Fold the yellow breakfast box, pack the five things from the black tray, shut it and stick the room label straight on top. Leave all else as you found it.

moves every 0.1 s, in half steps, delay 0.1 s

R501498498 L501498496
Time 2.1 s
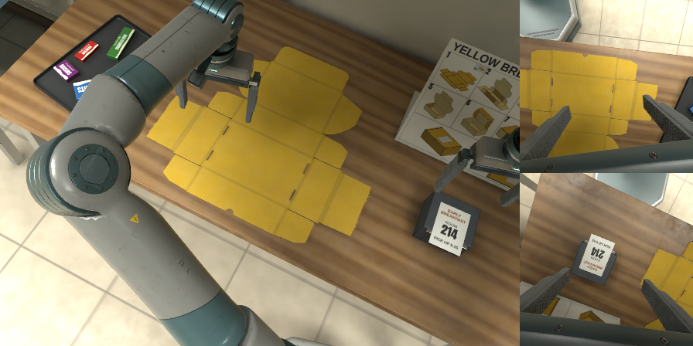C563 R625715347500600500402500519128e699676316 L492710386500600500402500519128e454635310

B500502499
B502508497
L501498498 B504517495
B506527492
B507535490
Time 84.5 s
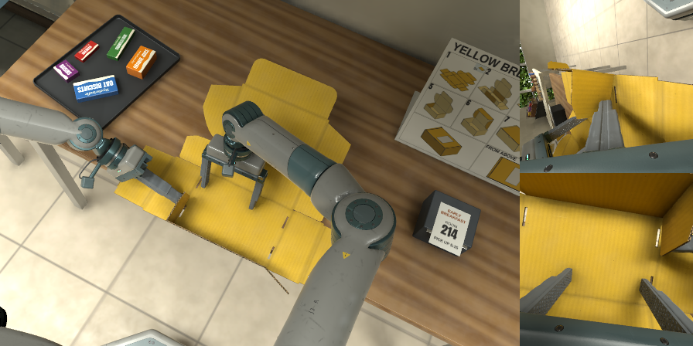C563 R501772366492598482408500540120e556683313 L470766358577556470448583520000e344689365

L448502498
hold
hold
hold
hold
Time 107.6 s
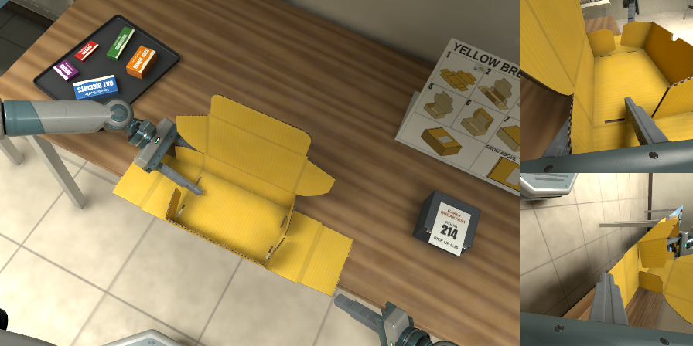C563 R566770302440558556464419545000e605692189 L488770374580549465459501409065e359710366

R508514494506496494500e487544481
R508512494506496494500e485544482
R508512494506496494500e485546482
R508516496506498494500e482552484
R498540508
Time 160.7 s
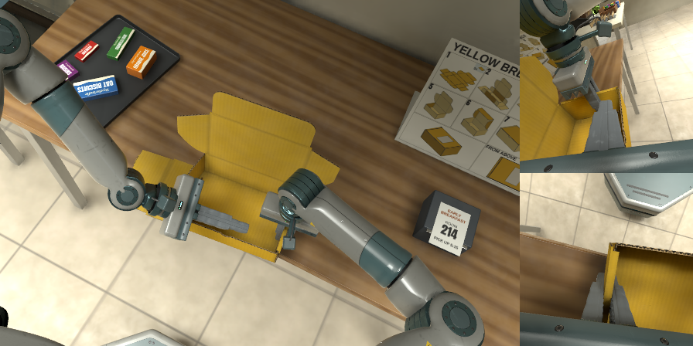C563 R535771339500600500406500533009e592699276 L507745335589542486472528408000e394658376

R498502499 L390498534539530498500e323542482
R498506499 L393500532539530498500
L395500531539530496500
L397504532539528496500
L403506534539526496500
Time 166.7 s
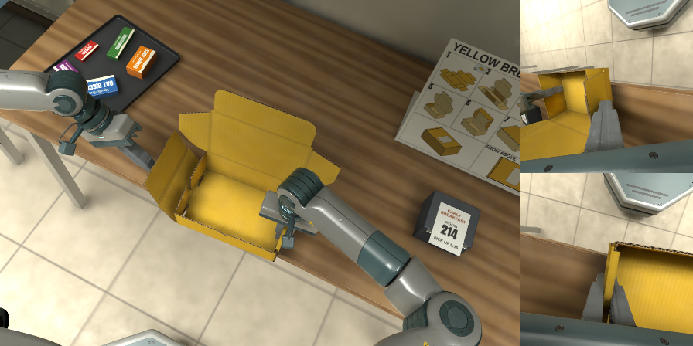C563 R534771340500600500406500534009e591700276 L461746366553582480423557528000e343677365

L533486502516502543500
L535486501516500543500
L535488495517500544500
L535488490518500542500e632432532
L533490488518500542500
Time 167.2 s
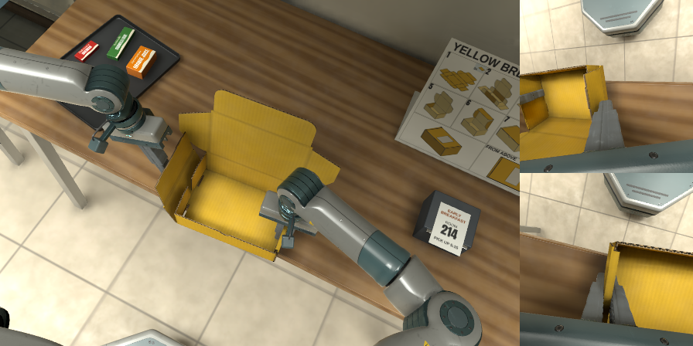C563 R534771340500600500406500534009e591700277 L467744366528595489411531533000e364666373

L536492486516500541500
L543498484516500541500
L547502484515500538500
L537504485512500529500
L522502490
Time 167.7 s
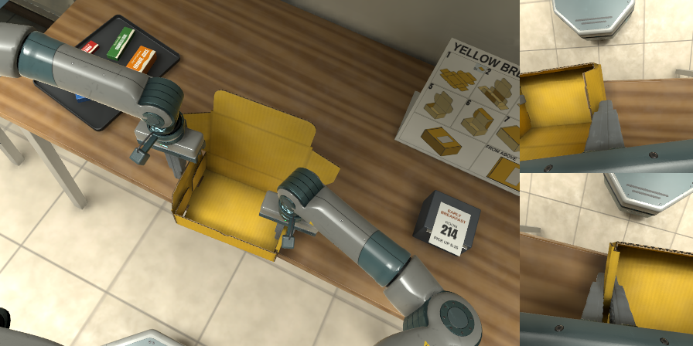C563 R534771340500600500406500534009e591700277 L474744364505600498406505535000e386657375

hold
hold
hold
hold
L503512497501500498540
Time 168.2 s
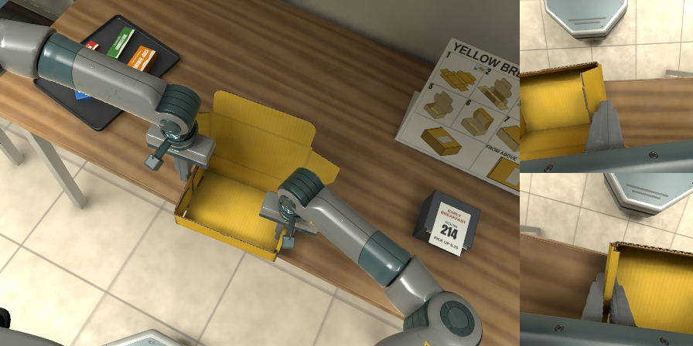C563 R534771340500600500406500534009e592700276 L476744363500600500406500535000e395655375

L504522495501500498540
L508534494500502500540
L515536492
L518540491
L515542492
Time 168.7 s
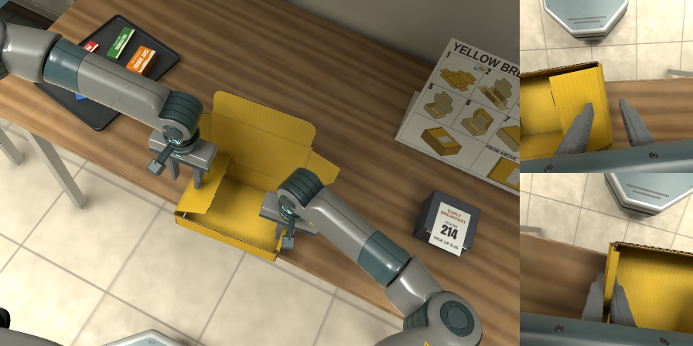C563 R535771340500600500406500534009e592700277 L477749363500600500406500535045e397658376

L508544494
L503544497e511526506
L499546497
L494546498
L494538500
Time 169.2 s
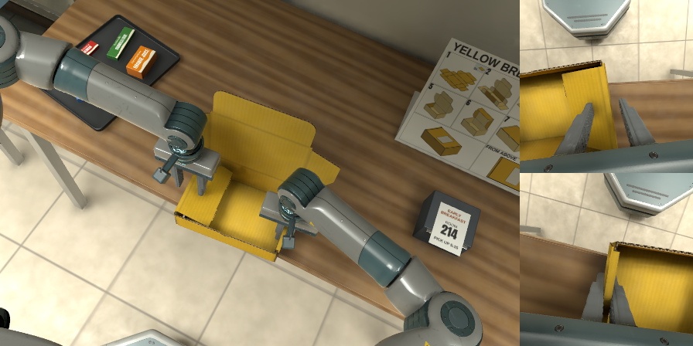C563 R535771340500600500406500534009e591700276 L479757362500600500407500535046e399662377

hold
hold
hold
hold
L491512501
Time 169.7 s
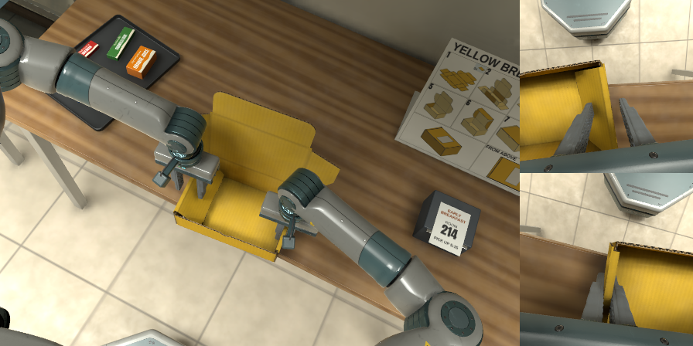C563 R535771340500600500406500534009e591700276 L478760362500600500407500535046e399664377

L487522502
L481530506
L476532509
L476530509500500500500
L476526509
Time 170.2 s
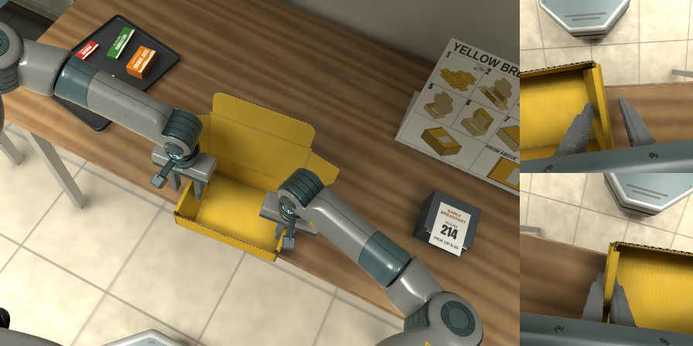C563 R535771340500600500406500534009e591700276 L476764363501600499407501535047e397667377

L474524508
L472526510
L472530510
L472534508502498507507
L474536508
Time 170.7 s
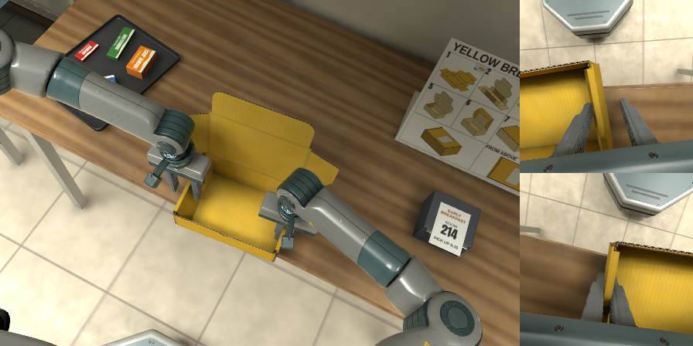C563 R534771340500600500406500534009e591700277 L475765364505600498407505536049e393669378

L474536508e516510501
L474534508
hold
hold
hold
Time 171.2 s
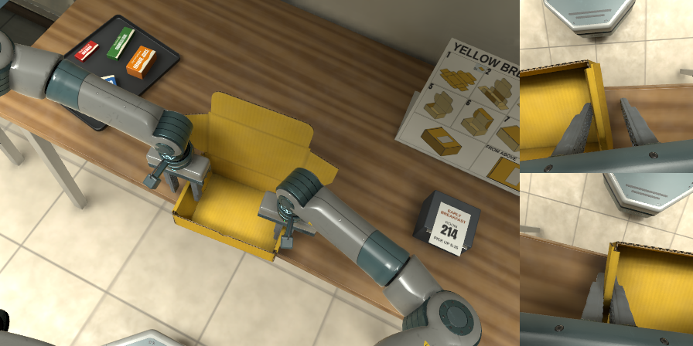C563 R534771340500600500406500534009e591700277 L475767364506600498407506535050e393670378

hold
L481512506
L488500505
L491494503
L491492503
L489488503
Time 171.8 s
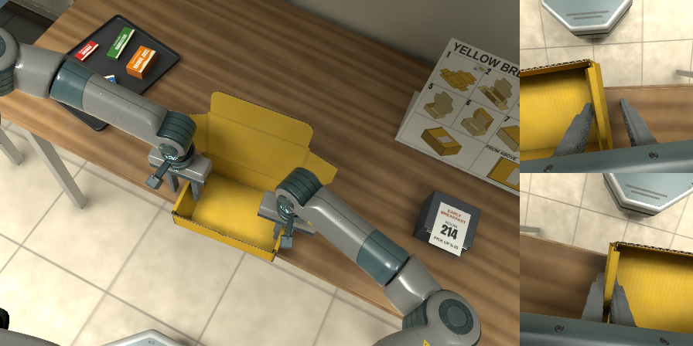C563 R533771340500600500406500533009e591700277 L475767364503600499406503535048e395669378

L487488502
L485488501
L484490503
L484492505
L484492505
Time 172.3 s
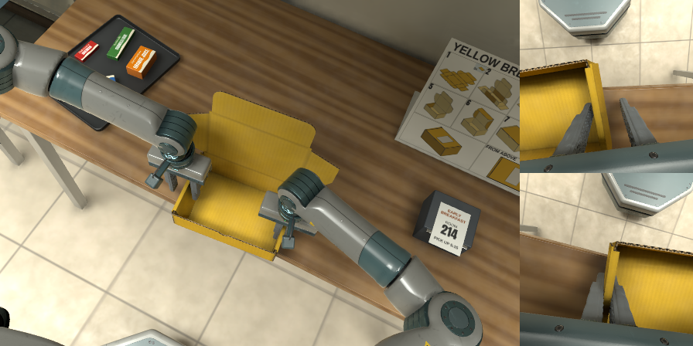C563 R533771340498600500406498533009e591700276 L474765364502600499406502535048e395668377

hold
hold
hold
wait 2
L503502499
L512506495
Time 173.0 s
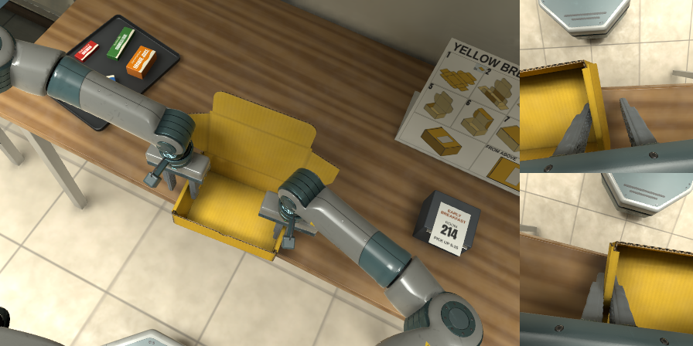C563 R533771340498600501406498533009e592700276 L474764364502600499406502535047e394667377

L517514493
L519522494501500503514
L517530493
L514532496e523522501
L505526497500502500485
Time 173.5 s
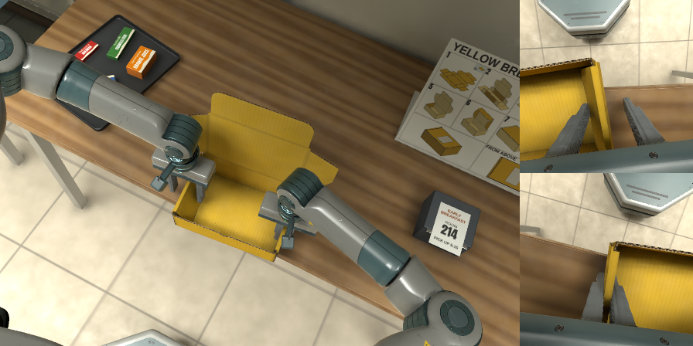C563 R534771340500600500406500533009e591700277 L477768363500600500406500535060e399670378

L496516501
L487508502
L482504503
L480500504
L479498506
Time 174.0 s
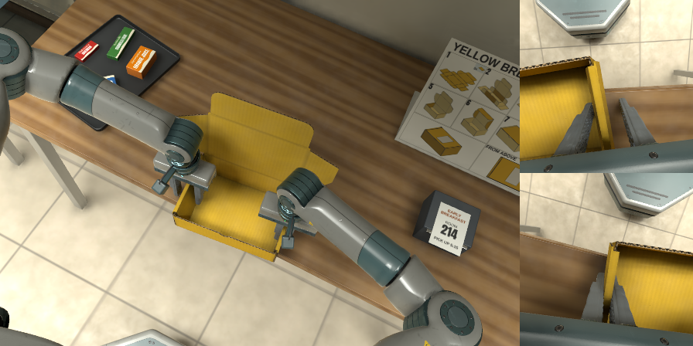C563 R534771340500600500406500533009e591700277 L476771363501600499406501535046e398671378

L479498508
L479498508
hold
hold
L489500503501500503500
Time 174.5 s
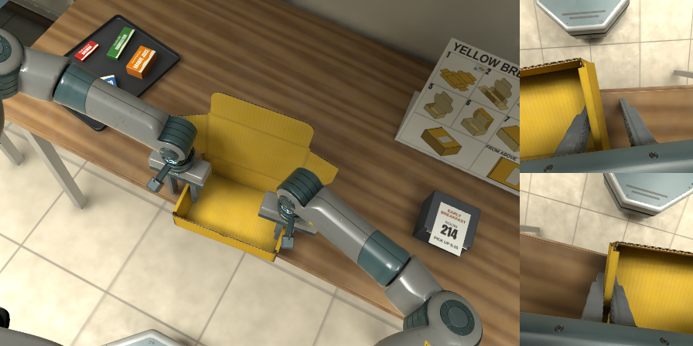C563 R534771340500600500406500533009e591700277 L474771364501600499406502535047e395671378

hold
hold
hold
L491500503
L488500505
L484500505
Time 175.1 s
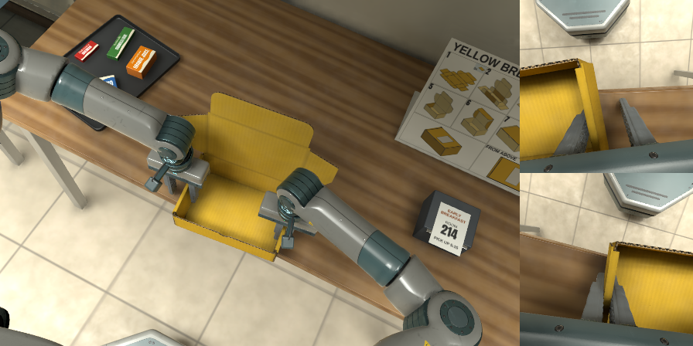C563 R534772340500600500406500533009e591700277 L473771364501600499406502535047e395671378

L482500505
hold
hold
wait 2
L488500505
L485500506
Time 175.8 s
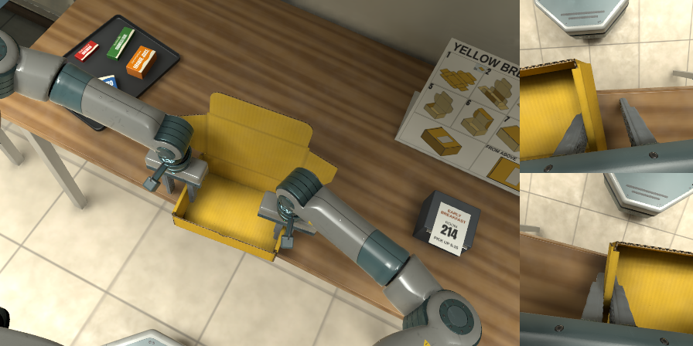C563 R534772340500600500405500533009e591700277 L472771365501600499406501535048e394671378

L485502508
L484506505e498498499
L486508504
L488512505
hold
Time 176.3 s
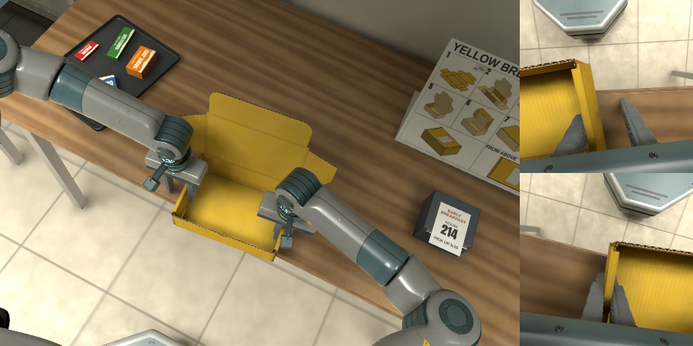C563 R533771340500600500406500533009e591700277 L472771365500600499406501535048e394671378

hold
hold
hold
L486508504
L484510505
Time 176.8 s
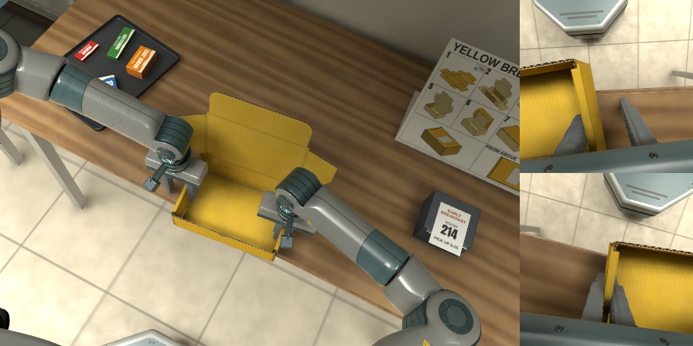C563 R533771340500600500406500533009e591700277 L472771365500600499406501535048e394671378

L484512505
L484514505
L484518505500500500507
L484518505
L484518503
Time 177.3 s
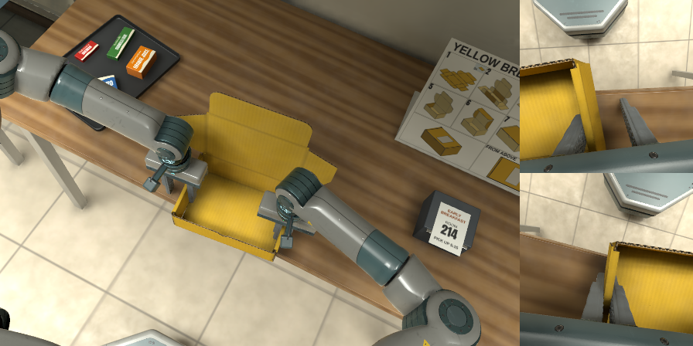C563 R533771340500600500406500533009e591700277 L472772365501600499406501535049e394671378

hold
hold
hold
hold
hold
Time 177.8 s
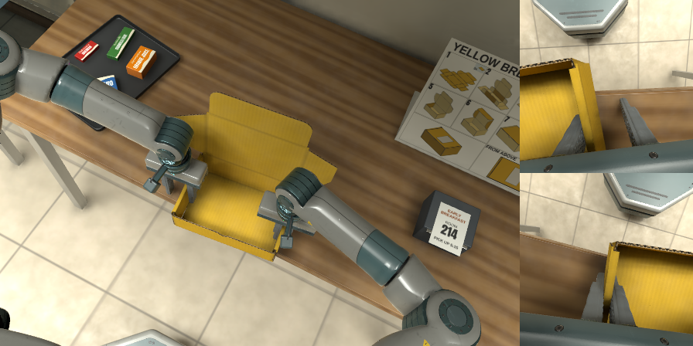C563 R533771340500600500406500533009e591700277 L472773365501600500406501535049e394672378

hold
L492504499
L501500498
L508498496
L511498493500502500507
L515498492500500500507
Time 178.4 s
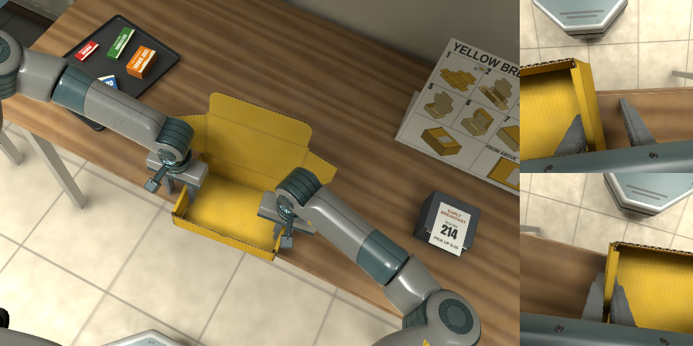C563 R533771340500600500406500533009e591700277 L472773365500600500406500535045e395672378

R508506496 L518498491500500500507
L517498493500500500507
L517498493500500500507
L515498494500500500507
L515498494500500500507
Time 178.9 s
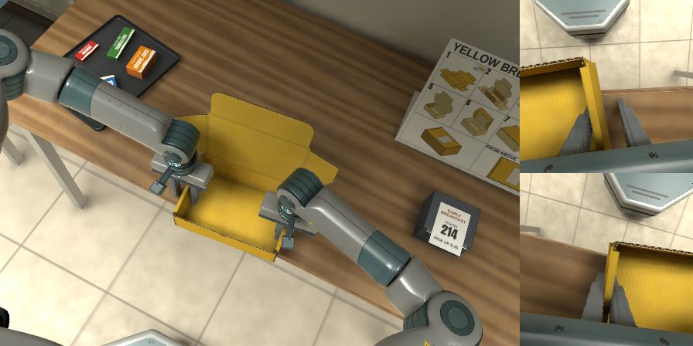C563 R534771340500600500406500533009e591700277 L476773363500600499406500535037e399672378

L510498495500500500507
L507498498500500500507
L503498499502500501507
L501498498502500501507
L501498498500500500507
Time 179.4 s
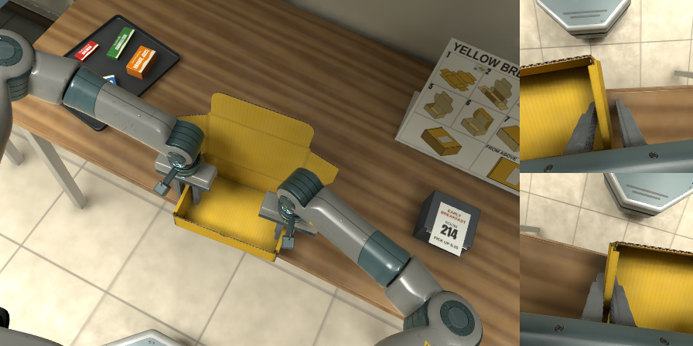C563 R534772340500600500406500533009e591700277 L477773363500600500406500535030e400672378

L501498498500500500507
L500500500500500500507
L498500499500500500507
L499500497500500500507
L499498497500500500507
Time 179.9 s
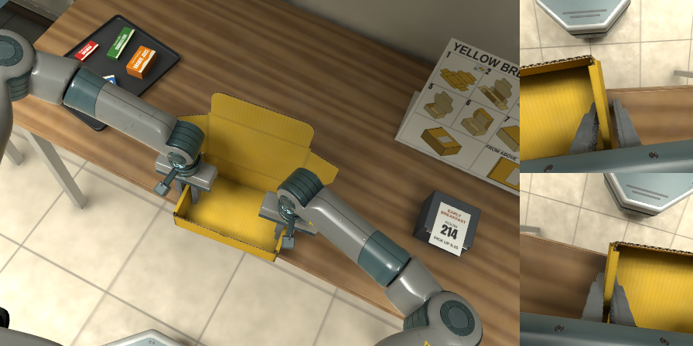C563 R534772340500600500406500533009e591700277 L477773363500600500406500535022e400672378

L501498498500500500507
L501498498500500500507
L500498500500500500507
L501498498500500500507
L500498500500500500507
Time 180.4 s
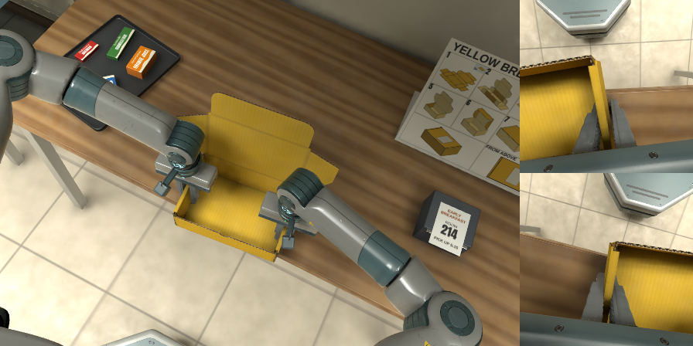C563 R534772340500600500406500533009e591700277 L477773363500600499406500535015e400672378

L501500498500500500507
L498500499500500500507
L498500499500500500507
L498498499500500500507
L498498499500500500490
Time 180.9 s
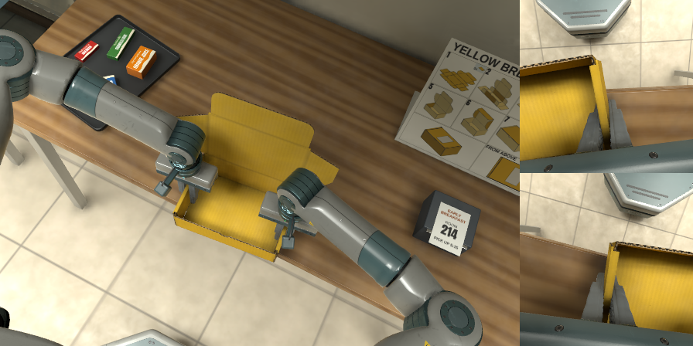C563 R534772340500600500406500533009e591700277 L477773363500600499406500535009e400673378

R503504497
R501500496 L499498497
R504498499 L502496501
R506496506 L504494508
R512494521500502500500 L511490525501504498500
R519494538501504498500 L521488547501506498500
R530496556501506498500 L532490569501508498500e521500499
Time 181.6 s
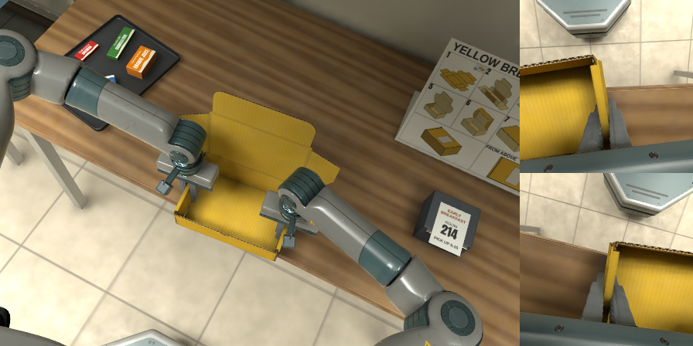C563 R535771341500600500406500534009e591700277 L478772364500600500406500535009e401672378

R538498571501508498500 L543492588501510498500
R544500584501508498500 L549494600501510498500
R544500590501508498500 L551494607501510498500
R541500589501508498500 L550496605501510496500
R537500581501508496500 L544498596501510496500e546522494
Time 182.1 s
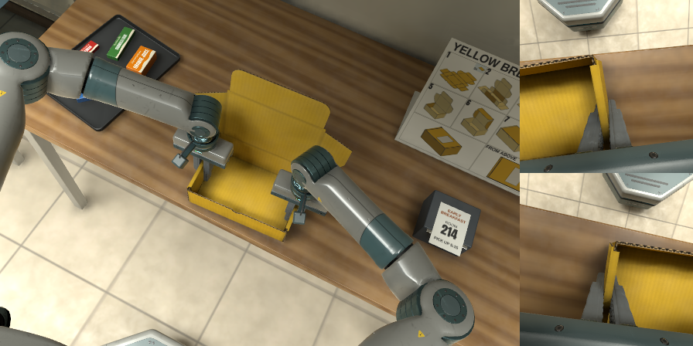C563 R542771356499600500408499538009e586699284 L487771382498600499408499540009e409674377

R530500564501508496500 L538502577
R523502545 L528502555501506496500
R515502526 L517500533
hold
hold
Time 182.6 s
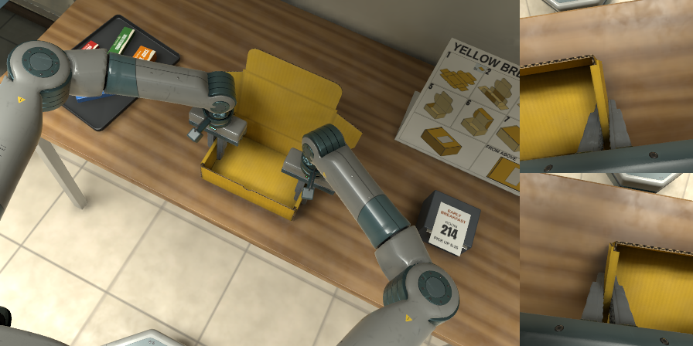C563 R547771366500600500409500542009e583698289 L493772395499600500410499543009e415677376

L501496503501502498500
L500496500
hold
L501498498501502498514
L501498498501502498513
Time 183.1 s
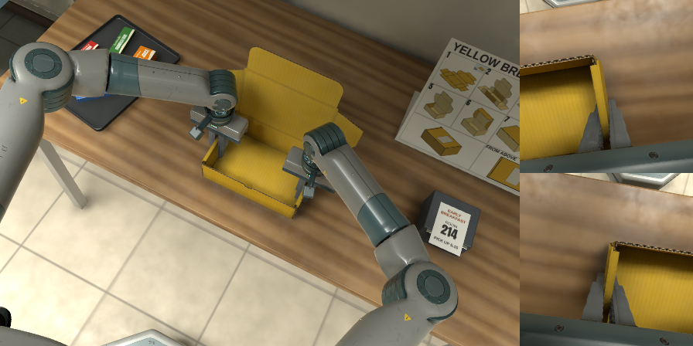C563 R547771367500600500409500542009e583699289 L493772396499600500410499543009e415677376

hold
L498500499
hold
L499494497
L499486497
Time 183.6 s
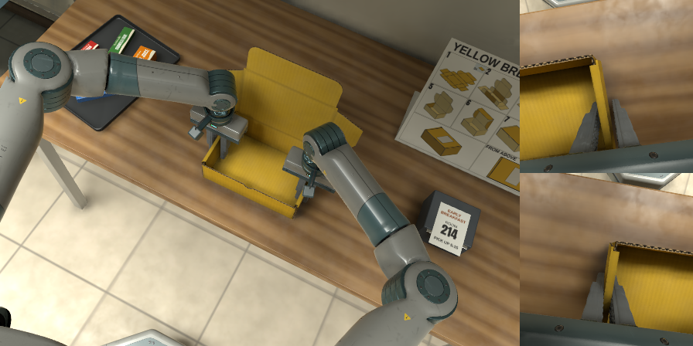C563 R548771367500600500409500542009e583698289 L493772396500600500410500544022e415677376

hold
hold
L499494497
hold
hold
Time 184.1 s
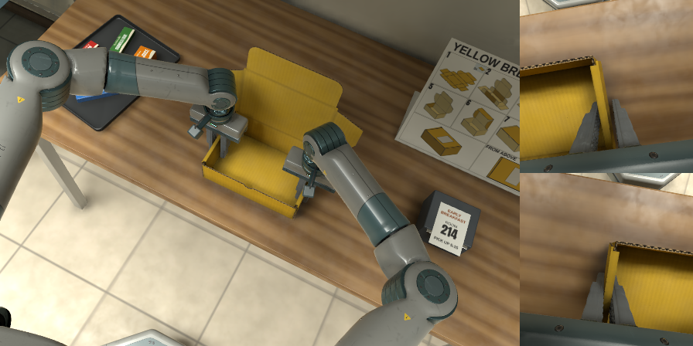C563 R548771367500600500409500542009e583698289 L493771396500600500410500544022e414676376

hold
hold
hold
hold
L496498499
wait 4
L499458496
L497416495e496454499
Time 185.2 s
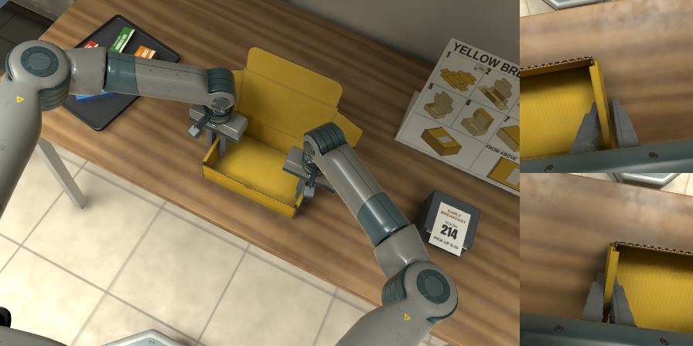C563 R548771367500600500409500542009e583698289 L493770396500600500410500544022e414676376

L500382494500498500500
L501376496
L501408496
L501444498
hold
